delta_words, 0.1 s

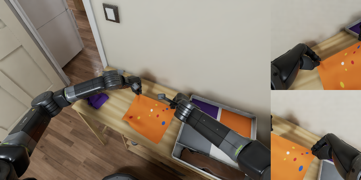R 155 663 369, -21 97 13, 48 -2 88, 0, tips 16 42 125, 25 51 126, 7 46 125, -10 43 56, -22 41 51. L -16 663 463, 22 97 -10, -49 2 -87, 0, tips 15 -39 125, 25 -48 125, 7 -49 126, -10 -43 56, -22 -42 51. Base. Camera 1613, -4 81 58, 100 5 0

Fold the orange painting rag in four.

R right 8 down 13 away 15 tipnear 1t500513495i497493498m499495498r500500500l501499501 L right 9 down 13 away 15 tipnear 1t501485495i497506498m499506497r500500500l501500500 B500500500
